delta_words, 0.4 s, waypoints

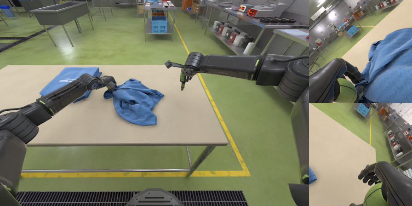R 161 409 546, 1 100 6, 17 -6 98, 57, tips 15 11 124, 21 83 125, 4 83 125, -13 83 122, -27 85 109. L -266 488 595, 5 97 25, -17 26 -95, 0, tips 17 -44 122, 22 -59 126, 5 -58 125, -12 -52 122, -28 -54 109. Base. Head 0 46. Camera 1334, 0 72 69, 100 0 0

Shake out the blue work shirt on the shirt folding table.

R right 0 open 1t500501500i500500500r500500500l500499500 L right 0 open 19t497516503i499496499m500494500r500490500l500489500 B500500500
